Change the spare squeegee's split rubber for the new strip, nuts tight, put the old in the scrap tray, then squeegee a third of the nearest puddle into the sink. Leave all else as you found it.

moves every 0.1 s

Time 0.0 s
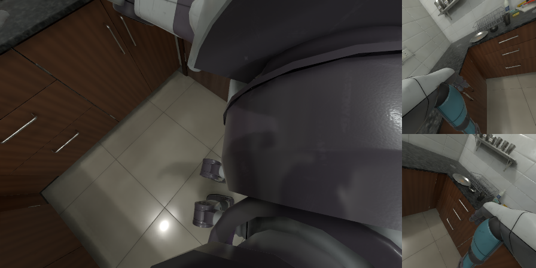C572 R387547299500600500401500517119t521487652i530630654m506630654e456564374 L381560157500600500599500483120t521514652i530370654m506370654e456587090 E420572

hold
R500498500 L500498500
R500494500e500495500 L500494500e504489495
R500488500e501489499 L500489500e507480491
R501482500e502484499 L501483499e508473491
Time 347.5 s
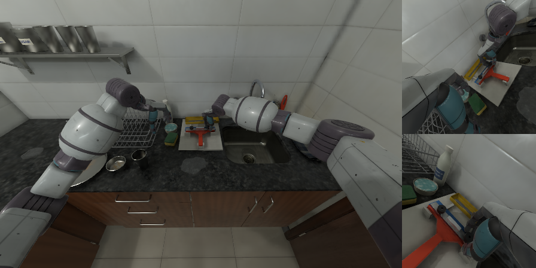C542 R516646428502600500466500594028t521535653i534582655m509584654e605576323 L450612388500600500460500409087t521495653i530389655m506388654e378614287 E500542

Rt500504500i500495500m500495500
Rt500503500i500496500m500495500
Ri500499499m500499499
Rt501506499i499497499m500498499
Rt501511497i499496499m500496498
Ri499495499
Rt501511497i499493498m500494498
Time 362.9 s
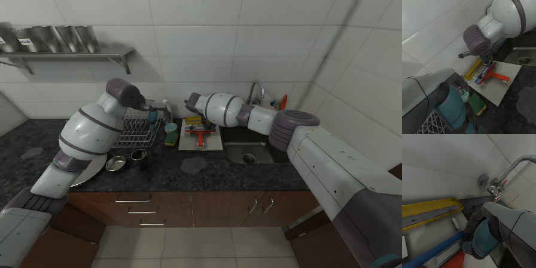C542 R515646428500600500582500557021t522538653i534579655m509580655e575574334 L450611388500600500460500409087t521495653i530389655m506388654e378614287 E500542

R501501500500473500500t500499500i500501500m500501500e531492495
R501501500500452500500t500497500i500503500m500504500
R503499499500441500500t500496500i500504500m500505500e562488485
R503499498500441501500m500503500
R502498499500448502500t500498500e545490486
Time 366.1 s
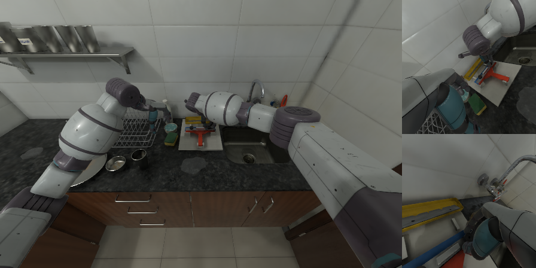C542 R515646428500600500583500556021t520538653i534579654m509579654e574571334 L450611388500600500460500409087t521495653i530389655m506388654e378614287 E500542

R501500499500463500500t500499500i500501500m500501500e542492492
R502500500500446500500t500497500i500503500m500503500
R502500498500441501500e560489484
R502501498499443501500m500503500
R502499500500451502500t501498500e540489487
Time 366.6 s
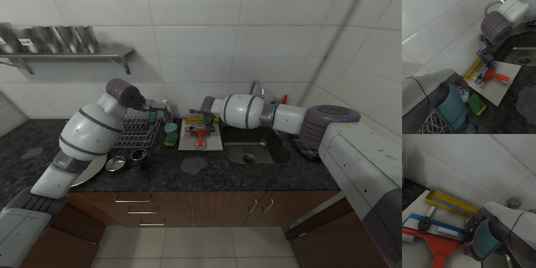C542 R515647428502600499515500599027t521535653i534583654m509582654e597567329 L450612388500600500460500409087t521495653i530389655m506388654e377614287 E500542

R501498501500459502500i500499500e527487491
R501499500500464502500t501500501i500500501m500499500
R501500500500474502500t500504501i500497501m500495500
R502499501500487502500i500495500
Rt500505500i500494500m500495500
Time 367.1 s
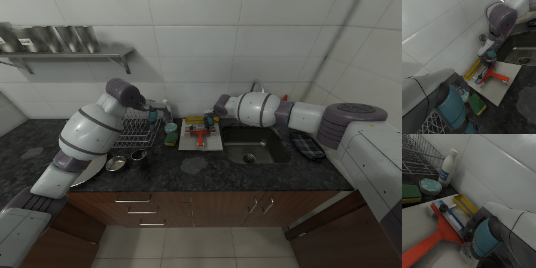C542 R516647428501600500462500593023t521537654i534580655m509579655e605564326 L450612388500600500460500409087t521495653i530389655m506388654e378614287 E500542

Rt500502499i500498499m500500499
Rt501506498i499497499m500499499
Rt501511497i499496498m500497498
Rt501511497i499495498
Rt501511497i499493498m500494498
R500500500500508500500t501511497e498497502
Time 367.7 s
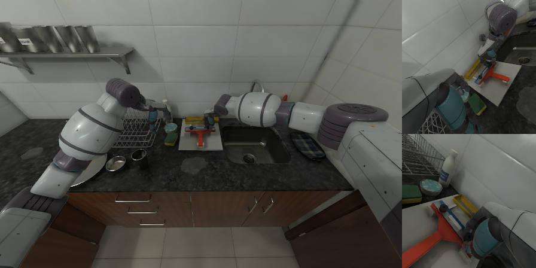C542 R516647428500600500462500592018t521540653i534579654m509578654e606564326 L450612388500600500460500409087t521495653i530389655m506388654e378614287 E500542

R499500500500519500500t501510497
R498500500500530500500t501508498i499494499m500496499
R497500499500538500500t502509498e480504508
R497500499500543500500t502511497i499493498m500495498
R498500500501545499500t502512497e464504513
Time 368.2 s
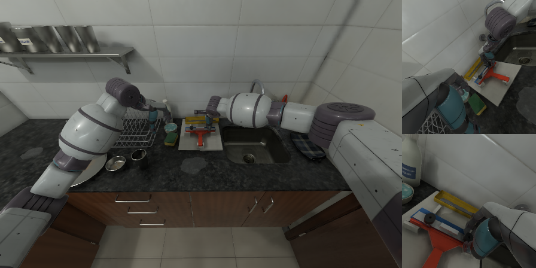C542 R515646428499600499514501599018t521539653i534578655m509577654e599565329 L450611388500600500460500409087t521495653i530389655m506388654e378613287 E500542

R498500500500546498500
R498499501500546498500
R498500500500543498500m499495498e451508511
R499500500500539498500t503511497i499494498
R499499499500526498500t501505499i499497499m500498499
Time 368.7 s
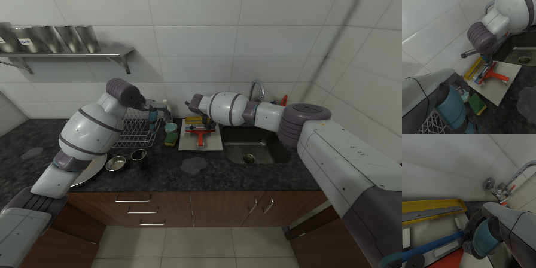C542 R515647428499600500578501562017t521539653i534577654m509577654e578569334 L450612388500600500460500409087t521495653i530389655m506388654e378614287 E500542

R499500499499510499500t500499500i500501500m501500500
R500500500500499499500m501501500
R501499500500496499500t500499500m500501500
R501500499500480500500t500499500i500501500m500501500e523493497
R500500500500457500500t500498500i500502500m500502500
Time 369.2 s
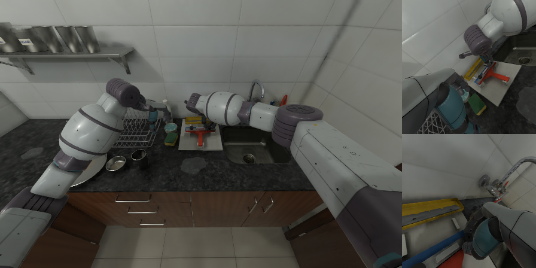C542 R515647428500600500577500564021t521537653i534579655m509579654e578569334 L450612388500600500460500409087t521495653i530389655m506388654e378614287 E500542

R502500499500443500500t500496500i500504500m500504500e561487486
R502500498500440501500i500503500
R502499499500446502500e548491484
R501500500500454502500e534488489
R500499501500461502500
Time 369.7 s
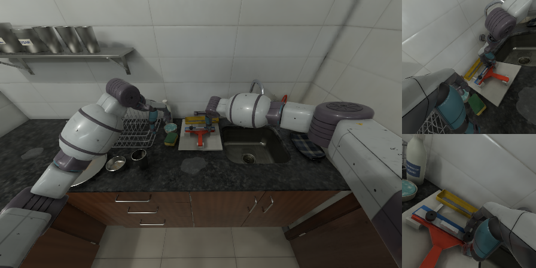C542 R515647428502600500494500600029t520533653i534583655m509582654e601563328 L450611388500600500460500409087t521495653i530389655m506388654e377614287 E500542

R501499501500466502500t501502500i499498500m500499501e516493494
R502499501500478502500t501506500i499495500m500496501
hold
R500501499i500495500m500495500
Rt500501499i500499499m500499499
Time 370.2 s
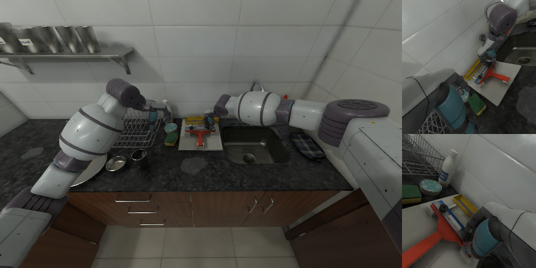C542 R516647428501600500463500593021t521538653i534580655m509579655e605561327 L450612388500600500460500409087t521495653i530389655m506388654e378614287 E500542

Rt501505498i499497498m500498498
Rt501508497i499496498
Rt501508498
Rm500498499
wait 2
R499500500500510500500
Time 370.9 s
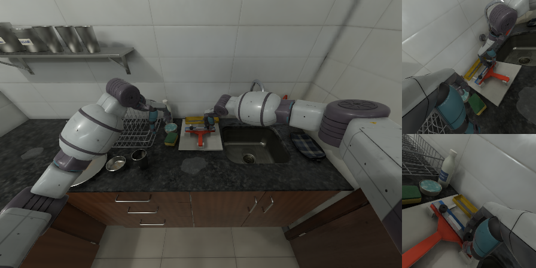C542 R516647428500600500463500593019t522539652i533579654m509578653e605562327 L450612388500600500460500409087t521495653i530389655m506388654e378614287 E500542

R498500501500522500500
R497500500500533500500t501507498i499495499m499497499e484502507
R497500500500540500500t502509498i499495499
R498500500500544499500t502510498i499494499m499496499e469503512
R498500501500546499500t502511498m500496499
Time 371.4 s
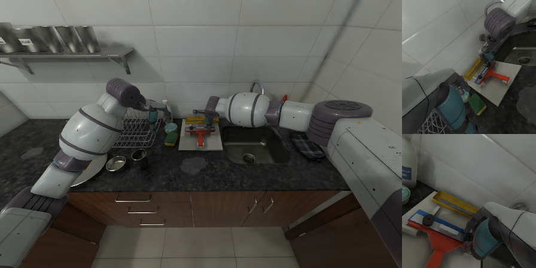C542 R515647429499600500518501598018t520540652i533578654m508578653e597563330 L450612388500600500460500409087t521495653i530389655m506388654e378614287 E500542

R498500501500546498500t502511497i499493498e456506514
R498501500500545498500t503512497m500495499
R498500500500542498500i499492498e451507511
R498500500500536498500t502509498i499495499m500496499
R499500500500521498500t501503499i500498499m500499499
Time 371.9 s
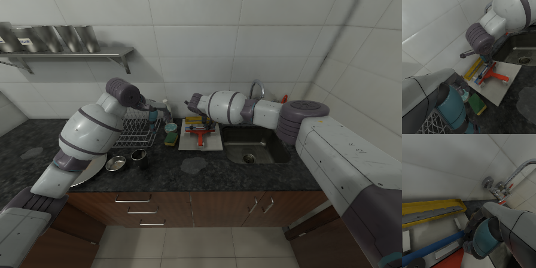C542 R515646429499600500580501560018t520540653i533578654m509577654e576567335 L450611388500600500460500409087t521495653i530389655m506388654e378613287 E500542

R499501499499506499500t500499500i500501500m500501500
R500500499499498499500
R500500499500493499500t500499500i500501500m500501500
R500501499500473500500t500499500e530492495
R500501500500452500500t500497500i500503500m500503500
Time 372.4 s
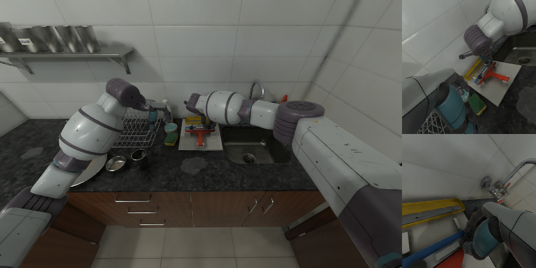C542 R515647429501600500574500567022t520538653i534581655m509580654e578567335 L450612388500600500460500409087t521495653i530389655m506388654e378614287 E500542

R502499499500441501500i499502500m500503500e561488486
R502500498500441501500i499502500m500503499
R502499499500449502500e545492486
R500499500500457502500m500499500e530488490
R500499501500463502500i500500499
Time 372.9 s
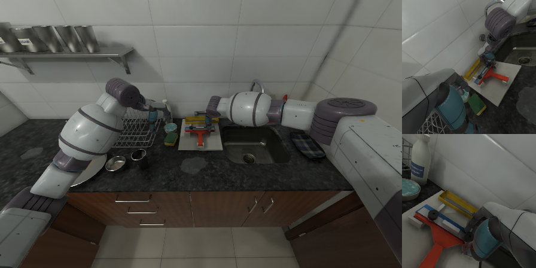C542 R515647428502600500491501600027t520536653i533583655m509583653e600561329 L450611388500600500460500409087t521495653i530389655m506388654e377614287 E500542

R501499501500469502500t501501501i501498500m500500501e514493494
R501501500500481502500t501503500i501496500m500497500
Rt501504500i501497500m500501500
Ri500495500
Rt501500500i499500500m501500500
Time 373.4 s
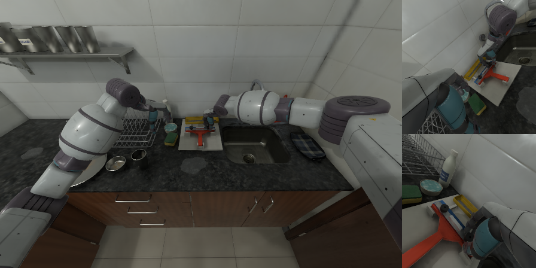C542 R515647428501600500462500592022t521538653i534580654m509582654e604559327 L450612388500600500460500409087t521495653i530389655m506388654e378614287 E500542

Rt501505499i499498500m500496500
Rt501509498i499497499m500494499
Rt501505499i500498499m500497499
Rt501505499
Rt501506498i500498499m500497498
R500500500499503500500t501507498
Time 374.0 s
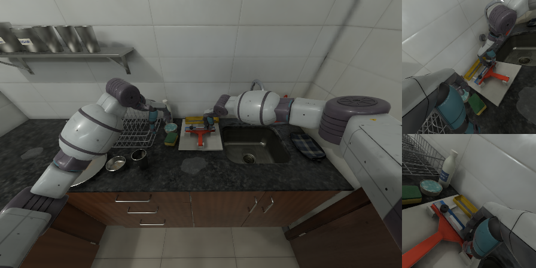C542 R515647428500600500462500593019t521540653i533579654m509581654e604559327 L450612388500600500460500409087t521495653i530389655m506388654e378614287 E500542

R500500500499513500500i500497500m500496499
R500499500500524500500t501508498i499496499m500495499
R499499500501535500500e485501506
R498500500501542499500t501510497i499495498m499494498
R498499500500545499500t501511497m499494498e467504512
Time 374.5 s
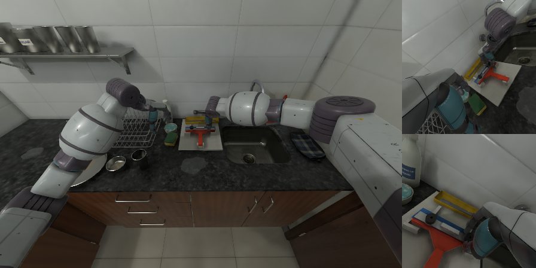C542 R515647429499600500514500599018t521540652i533578654m509580654e599561330 L450612388500600500460500409087t521495653i530389655m506388654e378614287 E500542

R499501499500545499500i500495499
R499499500500545499500t502511497e457506513
R499500500500544498500m500494498
R499500500500541498500
R499500500500534498500t501508498i499497499m500496499e459507508
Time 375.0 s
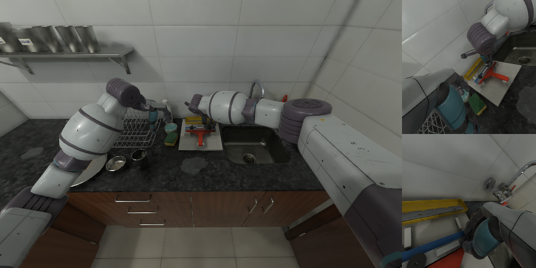C542 R515647429499600500578501563018t521540652i534577654m509580654e579565335 L450612388499600500460500409087t521495653i530389655m506388654e378614287 E500542

Rt500502500i500499500m500499500
R499500500500504499500t500499500i500501500m500501500
R501499500499498499500
R501500500499490500500t500499500i500501500m500501500
R501500501500468500500t500499500i500502500m500501500e535491494
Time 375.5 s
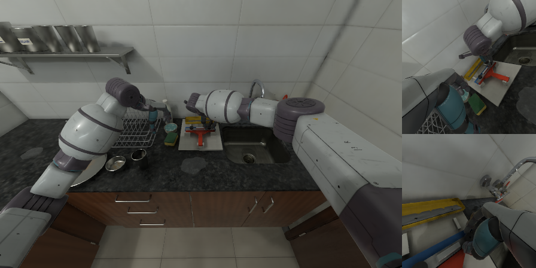C542 R514647428500600499577500563022t521538653i534579654m509582654e575565335 L450611388500600500460500409087t521495653i530389655m506388654e378613287 E500542

R502500500500448500500t500498500i500503500m500503500
R503499499500439500500t500498500i500502500e562488484
R503500498500441501500m500501500
R502499499500450502500m500499500e541489486
R501499500500458502500t500498500e528487490
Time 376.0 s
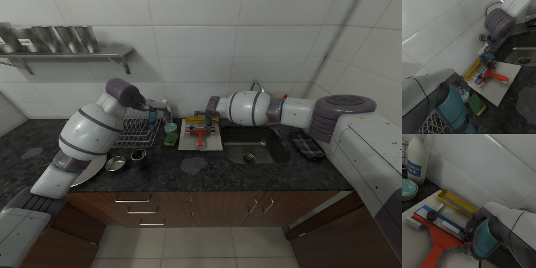C542 R515647428502600500493501600025t521536653i534581654m509583654e598560330 L450611388500600500460500409087t521495653i530389655m506388654e377614287 E500542

R500498500500462502500t501499500i500501500m501500500
R501500500500472502500t501503500i500497500m500497500e513496495
Ri500496500m500495500
R501499501500497502500
Rt500498500i499500500m500499500
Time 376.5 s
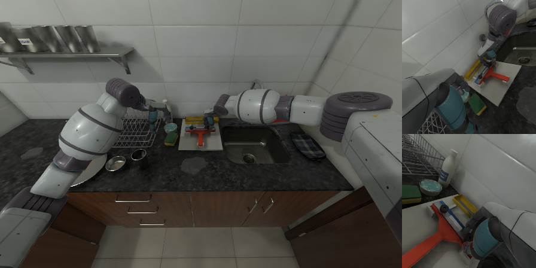C542 R515647428500600500462500593020t521538653i534578654m509580655e604557328 L450611388500600500460500409087t521495653i530389655m506388654e378614287 E500542

Rt500503499i499499500m500499499
Rt501509498i499497499m500497498
Rt501513497i499495499m500494498
hold
Rt501511497i499494498m499494498
Rt501511497m499493498
